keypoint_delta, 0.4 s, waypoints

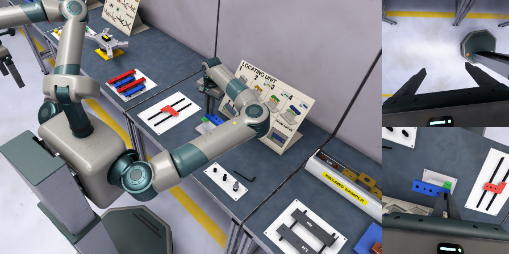R 88 941 976, 0 100 0, -77 0 64, 11. L -788 753 991, 0 100 0, 78 0 -63, 128. Base. Camera 1069, 0 73 68, 100 0 0

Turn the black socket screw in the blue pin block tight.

R500500500473500500527500500 L500500500 B500500500
